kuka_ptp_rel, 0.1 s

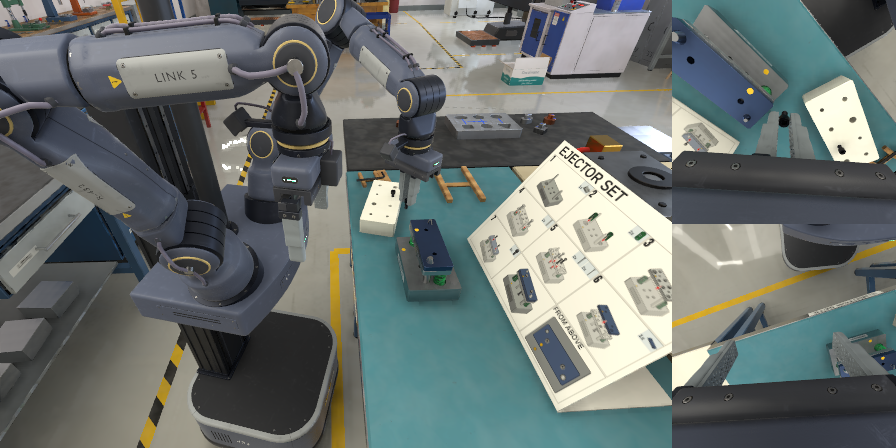R joints -18 -10 -1 103 -19 93 17, 302 -242 280, 0 0 -100, 0 100 0, 110. L joints -8 31 29 94 -32 74 102, 433 53 149, 0 0 -100, -80 59 1, 12. Torso joints 480. Base. Camera 433 -616 589, -19 76 -62, 97 22 -2

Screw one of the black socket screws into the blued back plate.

R: PTP_REL {A1 -0.01, A2 -0.02, A3 0.02, A4 -0.08, A5 0.01, A6 0.10, A7 -0.01}
L: PTP_REL {A1 -2.37, A2 1.25, A3 -2.34, A4 -2.39, A5 0.60, A6 0.16, A7 10.36}
L: GRIP(0.0)
